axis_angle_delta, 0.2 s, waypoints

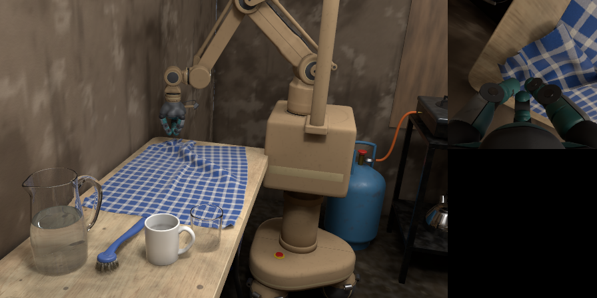R 539 176 61, 0 2 -100, -18 98 2, 9, tips 0 -15 120, 13 7 121, -13 7 121. Camera -14 1713 592, 20 -91 -35, -97 -23 4

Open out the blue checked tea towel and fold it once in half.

position: 0.4 -0.3 -0.7; rotation: 0.00 0.01 1.00 2.5; gripper: 6.6; thumb: 0.0 -2.9 0.0; index: 2.6 1.5 -0.1; middle: -2.6 1.5 -0.1
